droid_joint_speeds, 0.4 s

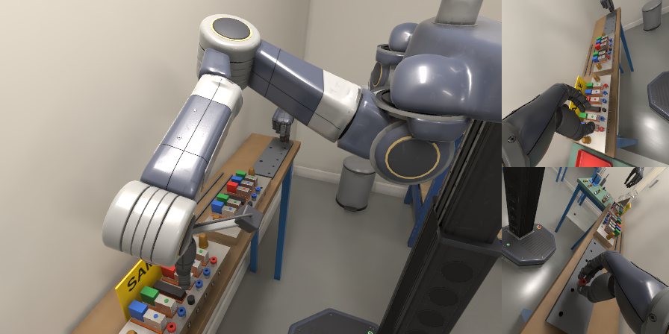R joints 73 59 -69 65 89 -104 -103, 411 -408 50, 0 0 -100, -7 100 0, 7, tips 15 35 125, 24 57 126, 6 58 125, -10 41 58, -21 40 53. L joints 5 108 107 97 -90 -105 -152, 369 393 180, 0 0 -100, -57 82 0, 27, tips 15 -26 124, 24 -67 125, 6 -67 125, -10 -40 66, -21 -39 59. Torso joints 679. Base. Camera 156 661 581, 30 -80 -52, -93 -36 2

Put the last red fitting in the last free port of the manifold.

[0.05, -0.27, -0.15, 0.80, -0.05, 0.17, 0.69, 1.00, 0.000, 0.006, -0.004, 0.001, -0.003, -0.002, 0.000, -0.003, -0.001, 0.000, 0.002, -0.002, -0.001, 0.003, -0.004, 0.00, 0.00, 0.00, 0.00, 0.00, 0.00, 0.00, 0.72, 0.000, 0.000, 0.000, 0.000, 0.000, 0.000, 0.000, 0.000, 0.000, 0.000, 0.000, 0.000, 0.000, 0.000, 0.000, 0.001, 0.000, 0.000, 0.000]
